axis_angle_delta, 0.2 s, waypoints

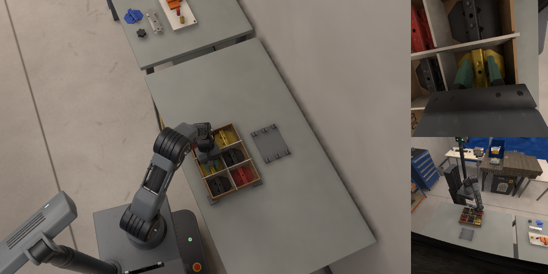R 263 -321 28, -56 -9 -82, -14 99 -1, 32. Base. Camera -243 -131 1613, 38 -12 -92, -26 -97 2

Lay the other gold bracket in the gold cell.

position: 0.0 0.0 0.4
base: 0.0 0.0 0.0
